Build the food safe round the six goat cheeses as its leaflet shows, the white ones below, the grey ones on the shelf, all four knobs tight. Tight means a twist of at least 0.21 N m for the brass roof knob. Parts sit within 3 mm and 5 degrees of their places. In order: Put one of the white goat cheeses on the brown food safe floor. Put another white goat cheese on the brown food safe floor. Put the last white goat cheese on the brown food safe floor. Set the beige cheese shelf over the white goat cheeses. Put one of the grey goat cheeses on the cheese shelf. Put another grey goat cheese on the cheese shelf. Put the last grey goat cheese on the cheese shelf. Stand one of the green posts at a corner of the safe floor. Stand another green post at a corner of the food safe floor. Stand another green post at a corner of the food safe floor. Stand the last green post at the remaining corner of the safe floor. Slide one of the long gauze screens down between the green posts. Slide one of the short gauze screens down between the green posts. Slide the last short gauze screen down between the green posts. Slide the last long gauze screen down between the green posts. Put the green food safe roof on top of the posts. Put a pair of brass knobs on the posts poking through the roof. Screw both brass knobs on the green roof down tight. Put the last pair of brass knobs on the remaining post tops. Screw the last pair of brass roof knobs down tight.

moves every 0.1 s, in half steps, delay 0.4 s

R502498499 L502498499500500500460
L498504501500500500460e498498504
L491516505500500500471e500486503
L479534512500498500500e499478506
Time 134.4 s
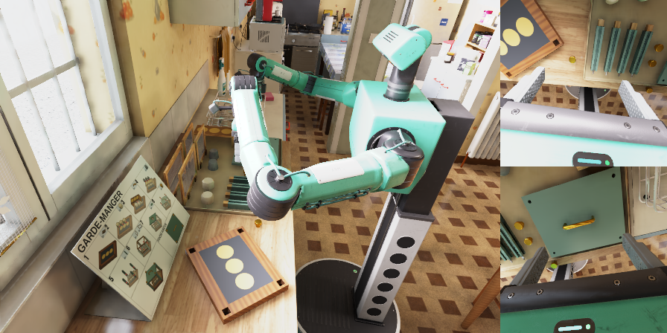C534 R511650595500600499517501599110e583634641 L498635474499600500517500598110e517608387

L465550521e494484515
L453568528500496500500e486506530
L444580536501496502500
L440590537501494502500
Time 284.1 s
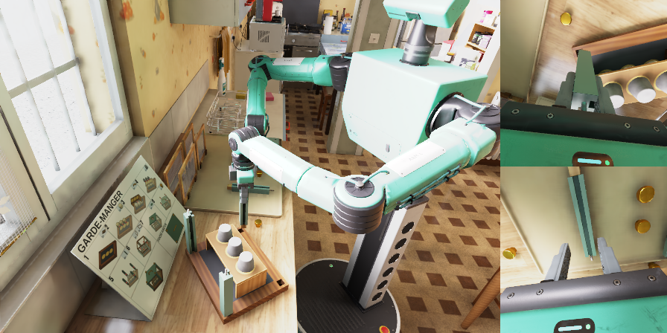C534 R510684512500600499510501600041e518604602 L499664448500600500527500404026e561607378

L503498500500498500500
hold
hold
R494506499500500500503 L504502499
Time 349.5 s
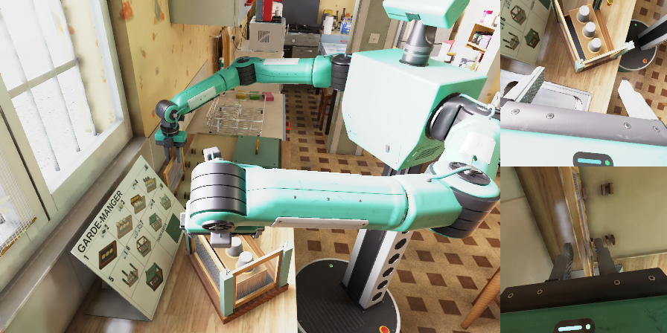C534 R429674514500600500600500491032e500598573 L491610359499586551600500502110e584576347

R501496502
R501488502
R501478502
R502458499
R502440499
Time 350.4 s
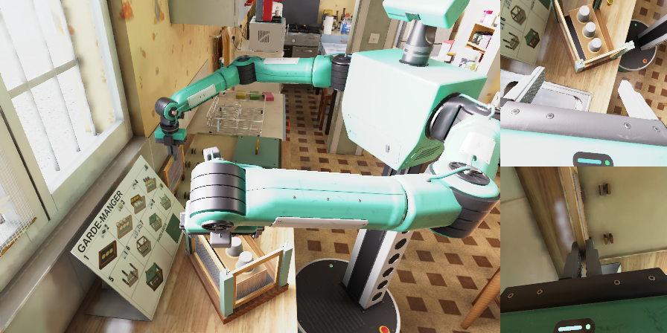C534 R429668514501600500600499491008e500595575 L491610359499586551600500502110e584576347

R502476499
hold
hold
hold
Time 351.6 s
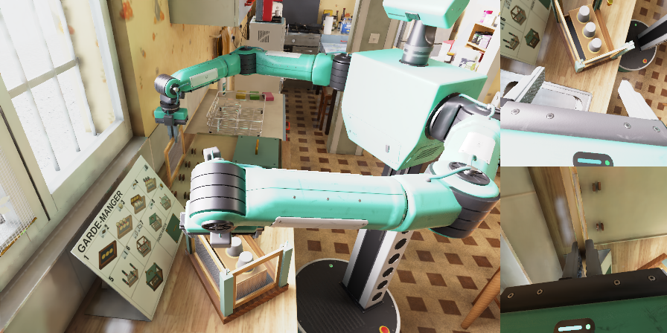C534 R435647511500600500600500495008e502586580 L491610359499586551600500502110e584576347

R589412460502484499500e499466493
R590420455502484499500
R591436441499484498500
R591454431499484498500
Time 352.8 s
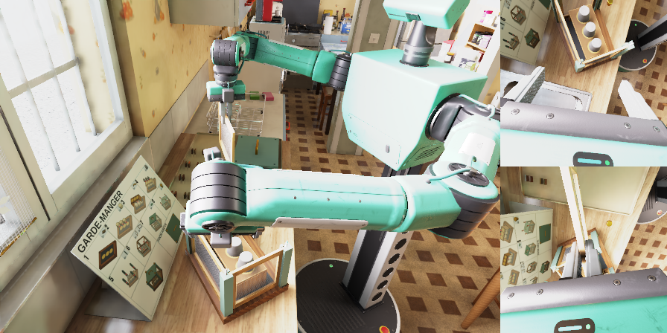C534 R489612475500600500596500528008e497571565 L491610359499586552600500502110e583576348

R550518384500486500500
R543520385498486501500
R537518394497486500500
R533516411497488500500
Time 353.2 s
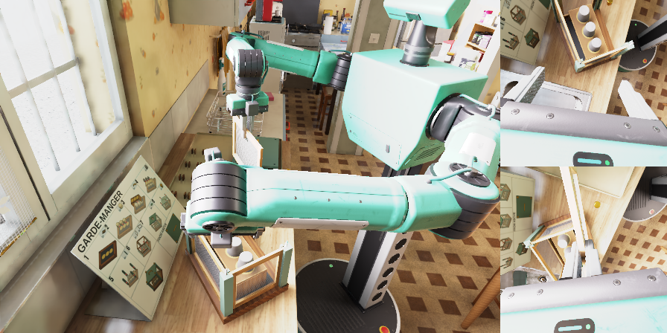C534 R503613456500600501592500538008e494570548 L491610359499586551600500502110e583577348

R523510440498492501500
R514506463498494501500
R506502485
hold
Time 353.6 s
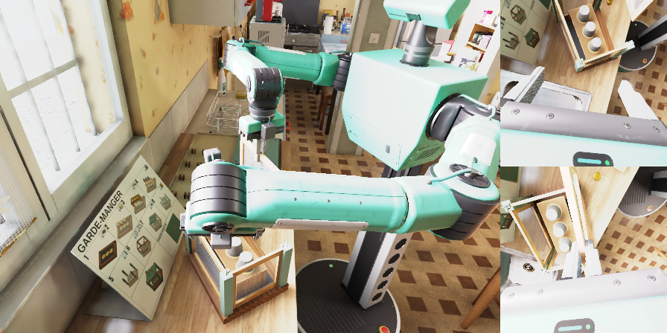C534 R513618429501600501587499549008e495571519 L491610358499586552600500502110e583577347

hold
hold
hold
hold
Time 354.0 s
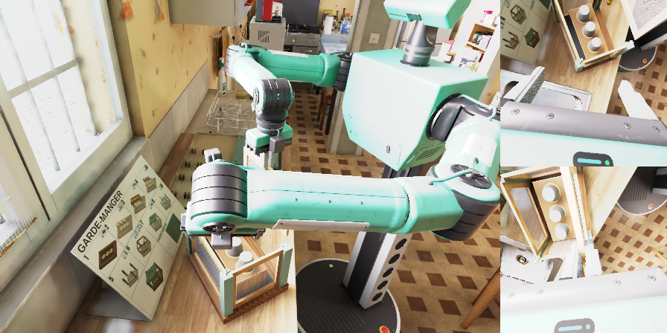C534 R516620422500600500586500552008e497572513 L491610358499586552600500502110e583577347

hold
R501498507
hold
hold
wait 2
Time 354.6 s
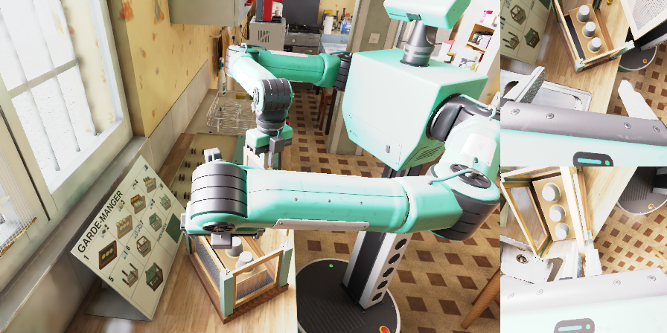C534 R515620422500600500586500552008e497572513 L491610358499586552600500502110e583577347

R503502503
R501508504
R501516507
R501524507
R502530506
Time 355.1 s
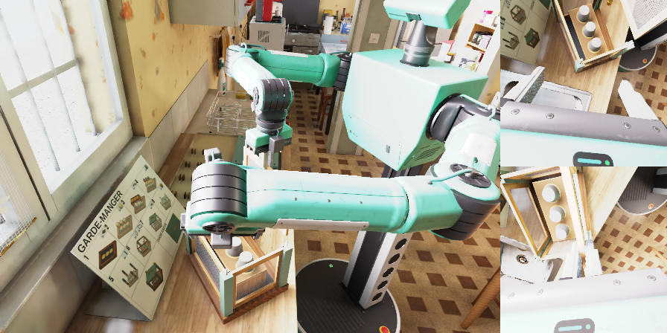C534 R515620422500600500586500552008e496572514 L491610358499586552600500502110e583577347

R501528504e499512498
R503526503
R503520503
R503514503
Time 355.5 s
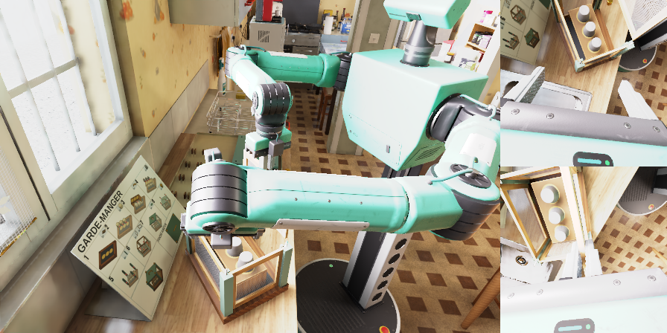C534 R515624423500600500586500552008e496575514 L491610358499586552600500502110e583577347

R501506502
hold
hold
hold
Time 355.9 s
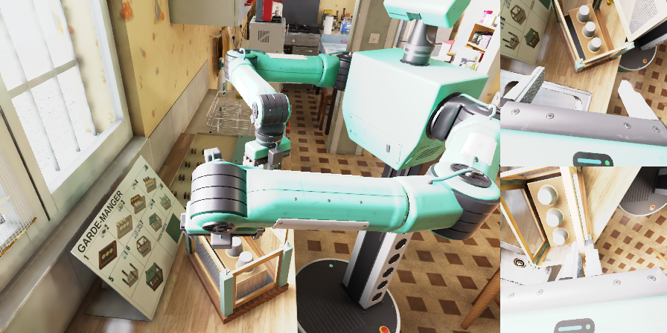C534 R515630423500600500586500552008e496577514 L491610358499586552600500502110e584576347

R501508504
R501520504
R501538504
R503552503501500502500
R503564503
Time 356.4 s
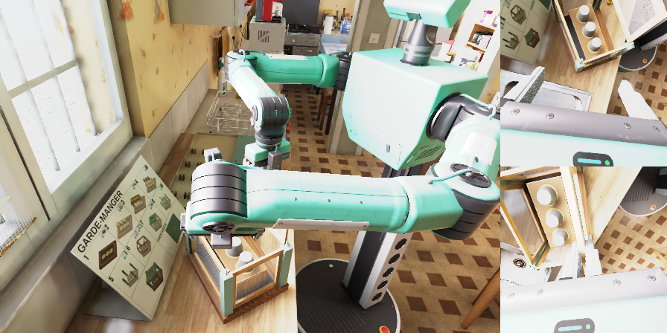C534 R515631423500600500586500552008e496577514 L491610358499586552600500502110e584576347

R503566503
R501568504
R501566504
R501566504
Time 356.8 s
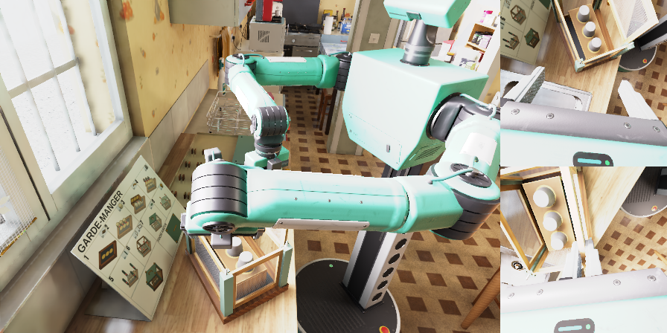C534 R515640423499600501586500552008e496583514 L491610358499586552600500502110e584576347

R503562503
R503554503
R503542503
R501532504
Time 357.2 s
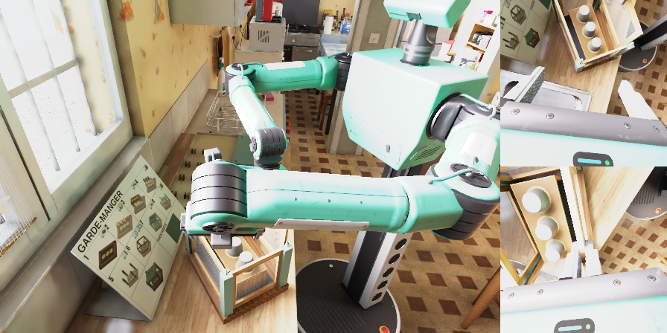C534 R515653423499600501586500552008e496589514 L491610358499586552600500502110e584576347

R501524504
R501516504
R503508503
R501502502
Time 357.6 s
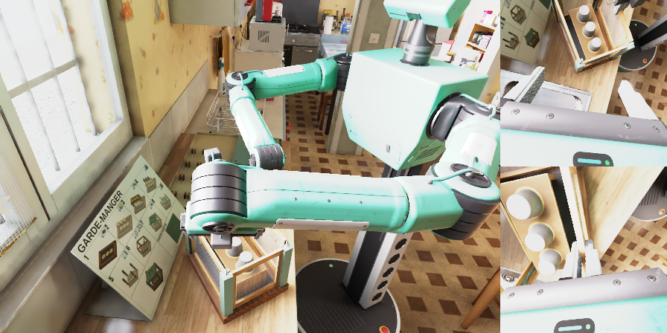C534 R515665423499600501586500552008e496595513 L491610358499586552600500502110e584576347

hold
hold
R503502503498500501517
hold
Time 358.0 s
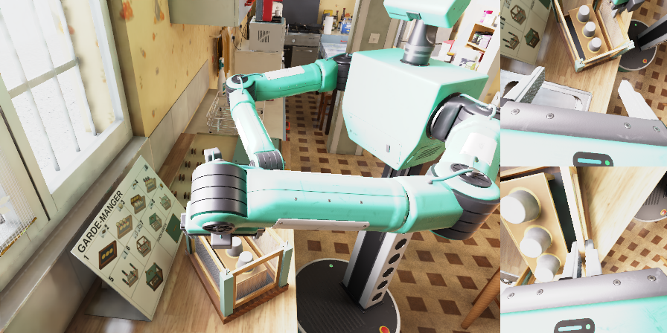C534 R515669423499600500586500552008e497597513 L491610359499586552600500502110e584576347

R503502503500500500500
hold
R500494503
R500486503
R502474506
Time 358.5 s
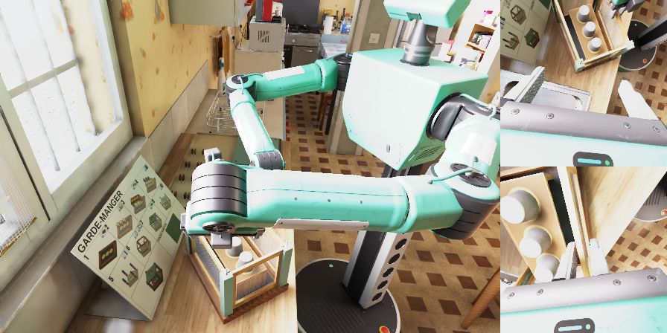C534 R515669423499600500586501552025e497598513 L491610358499586552600500502110e583576347

R502460512
R500452526500502500521
R501452548500506500500
R503464576500508500500
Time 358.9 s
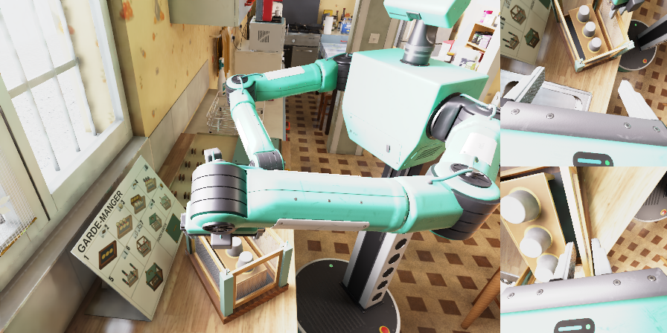C534 R515668423499600500586500552025e496596513 L491610358499586552600500502110e584576347

R501476602500512500500e486480590
R502488620500514500500
R503496627500514500500
R500500629500514500500
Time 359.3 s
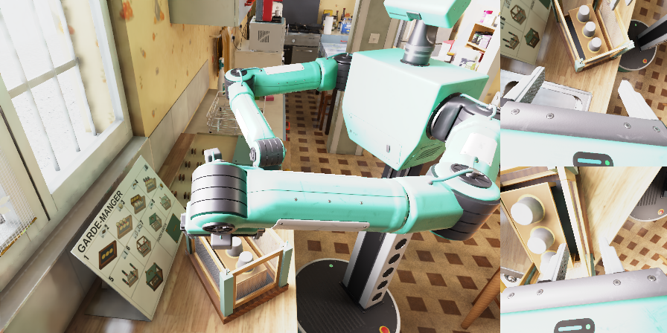C534 R515659430499600500587501549046e494591522 L491610358499586552600500502110e584576347

R499500631502514499500
R493500630502516499500
R485500626502516499500e531490630
R475500624502516499500
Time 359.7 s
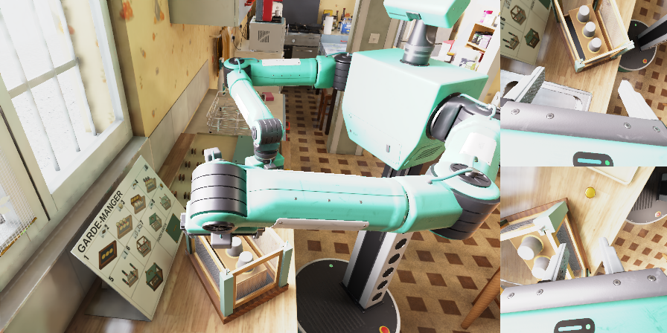C534 R515657451499600500591501542046e493589541 L491610359499586552600500502110e583576347

R464498620502514499500
R460498618500514500500
R456500619501514502500
R458500620503514500500
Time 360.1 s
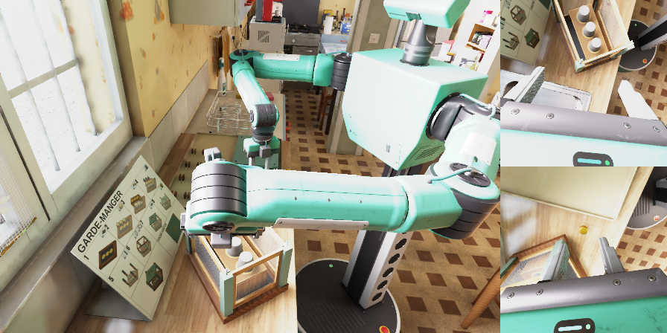C534 R513657478499600500595501531046e497588569 L491610359499586552600500502110e583576347

R465498622502514499500e577492594
R474500622500514500500e585490591
R484504622501512502500
R493510624503512500500
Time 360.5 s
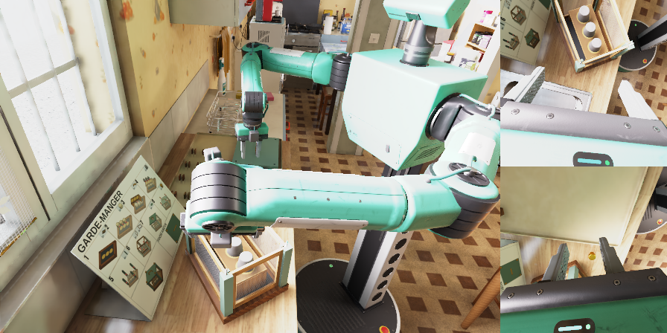C534 R503657506499600500598501520046e515588601 L491610359499586552600500502110e583577348

R501514624503512500500
R512520622500512500500
R524524620500512500500
R537524614501512502500
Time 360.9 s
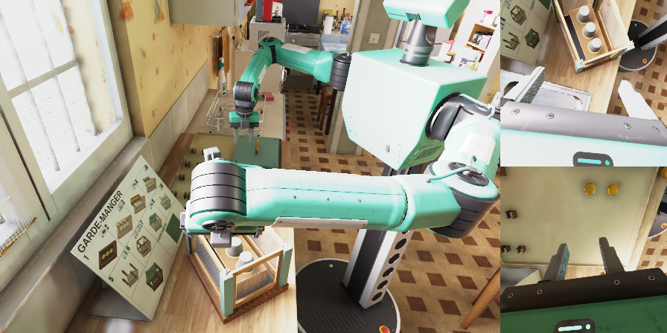C534 R498658532500600500599500511046e535586620 L491610359499586552600500502110e583577348

R550526609501512502500
R559524597502512499500e603492531
R559522581502512499500e593496522
R550518560500510500500
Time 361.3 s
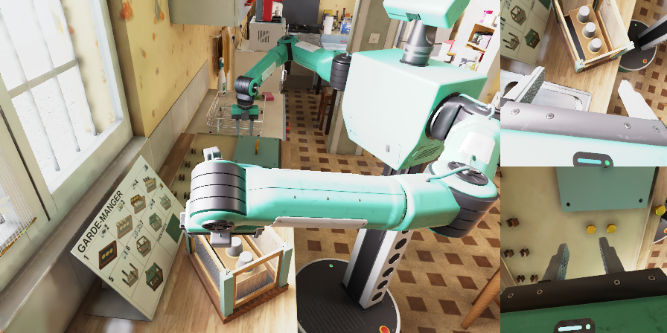C534 R500662555500600500600500503046e553586630 L491610359499586551600500502110e583577348

R537512539500506500500
R523506522
R511500507
R504498502
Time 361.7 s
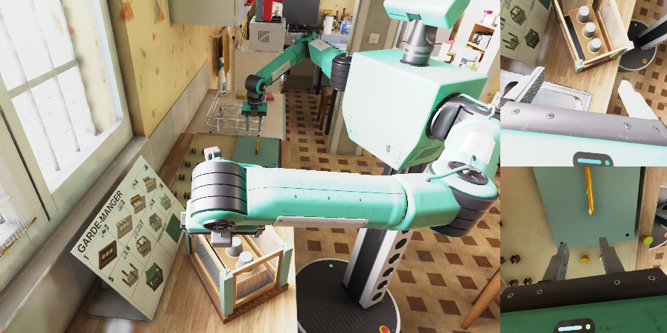C534 R512668578500600500600500493046e580583638 L491610359499586551600500502110e583577348

hold
hold
hold
hold
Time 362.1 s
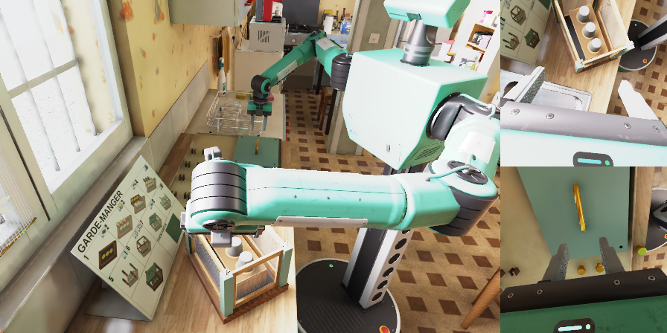C534 R516670582500600500600500491046e584582638 L491610359499586551600500502110e583577348

R505498496
R503498495
hold
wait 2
R504508505
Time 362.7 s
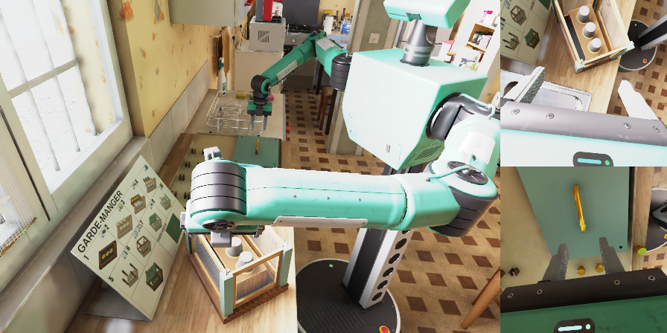C534 R516670582500600500600500491046e584582638 L491610359499586551600500502110e583577348

R503520513
R503536523500502500500
R503550529
R503558529e483506498
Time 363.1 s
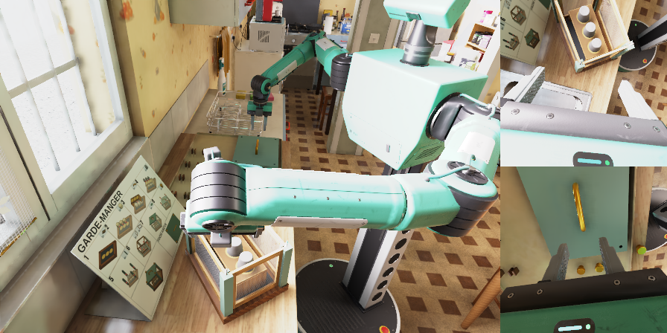C534 R516670581500600500600500491046e583582638 L491610359499586551600500502110e583577348

R503560523
R503556513
R502552506
R503548500
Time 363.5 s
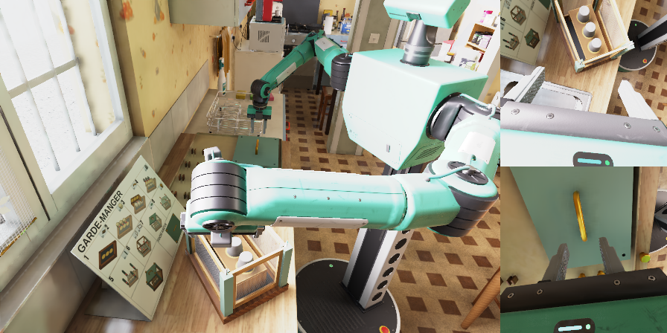C534 R516679586500600500600500490046e582582638 L491610359499586551600500502110e583577348

R504542499
R504536499
R503530500
R502520499
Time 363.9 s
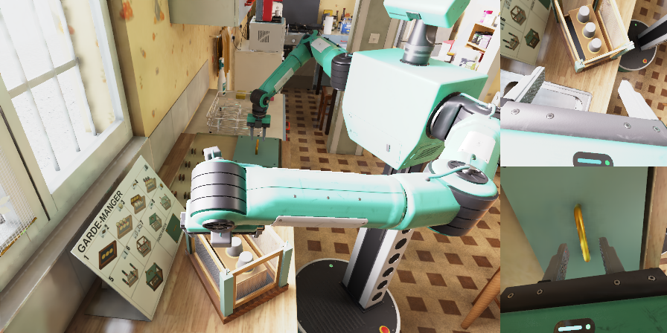C534 R516690589500600500600500490046e577582637 L491610359499586551600500502110e583577348

R503512500e489508499
hold
hold
hold
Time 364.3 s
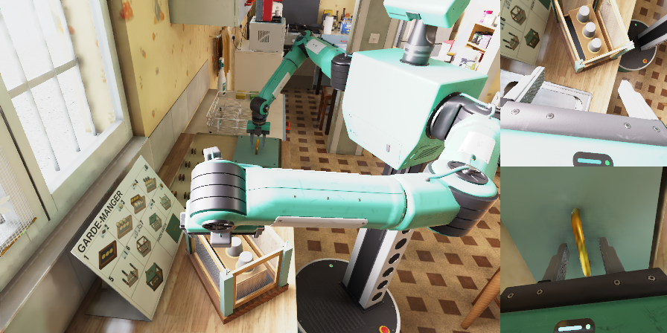C534 R516699589500600500600500490046e570583636 L491610359499586551600500502110e583577348

R503498497500500500460
R503498497500500500460
R502498499501500502460
R503498500501500502478
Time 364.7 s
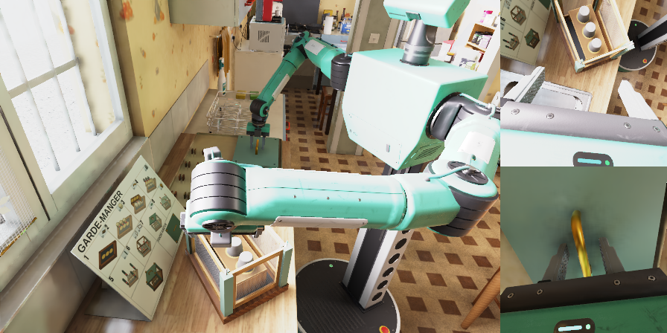C534 R516700589500600500600500490046e570584636 L491610359499586551600500502110e583577348

R503498500500500500500
hold
R503492500
R504484499
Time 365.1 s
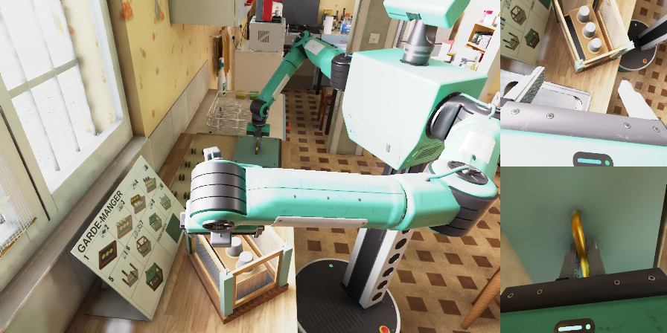C534 R516700589500600500600500490012e570584636 L491610359499586551600500502110e583577348

R503468497
R502448496
R503428497
R503420497e546498506
R503428497e545500507
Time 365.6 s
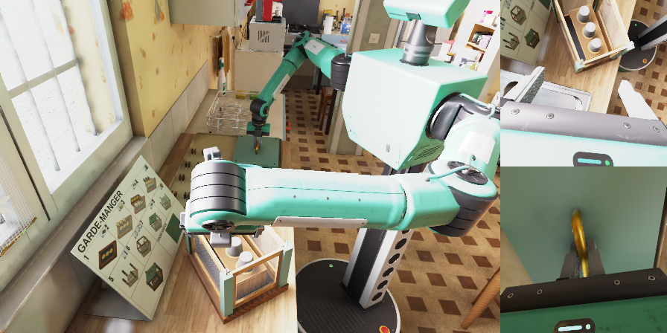C534 R516699589500600500600500490012e572583636 L491610359499586551600500502110e583577348

R502444499
R502464499
R500482500
hold
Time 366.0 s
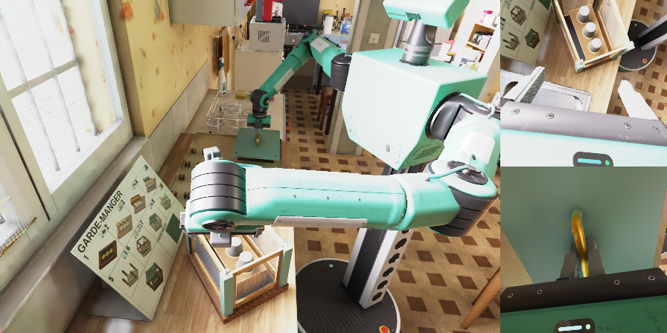C534 R516685589500600500600500490012e582582638 L491610359499586551600500502110e583577348

hold
hold
R495488488501498502500
R485478476500496500500
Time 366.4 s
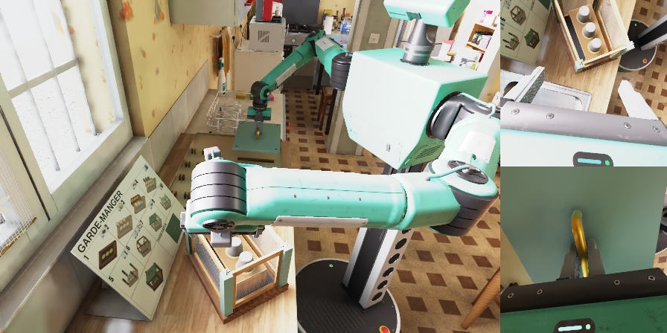C534 R516679589500600500600500490012e584582638 L491610359499586551600500502110e583576348

R470464457500494500500
R457452442500492500500
R452440423500490500500e427518487
R454434409500488500500
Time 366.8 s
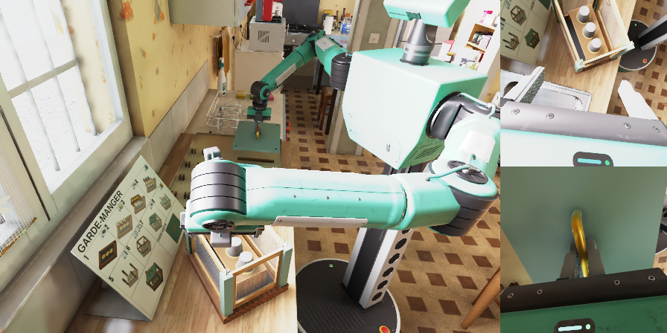C534 R516679588500600500600500491012e584582638 L491610359499586551600500502110e583576348

R460432398500488503500
R468432389500488503500
R478434388498488501500
R484436386500488500500
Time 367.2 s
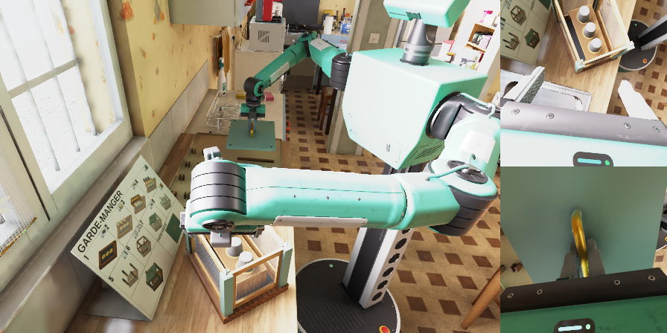C534 R506668574500600500600500497012e568585635 L491610359499586551600500502110e583577348

R490444384500488500500
R499452379498488501500
R509466379498488501500e395490426 Le492504506
R517476375500488500500e393486414
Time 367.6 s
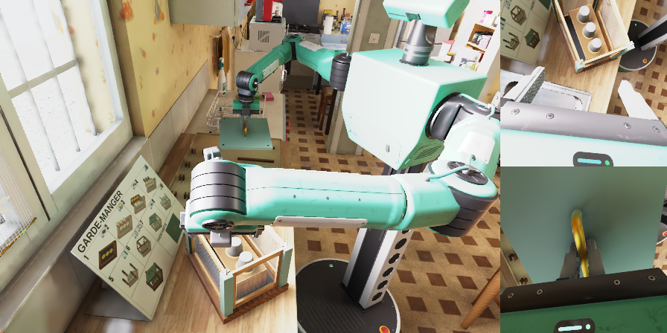C534 R499656554500600500600500505012e553586630 L491610359499586551600500502110e583577348

R522484373500488500500e395488400
R527492372500488500500e401498392
R524496372498486501500e410498385
R518496371498486501500e417496374
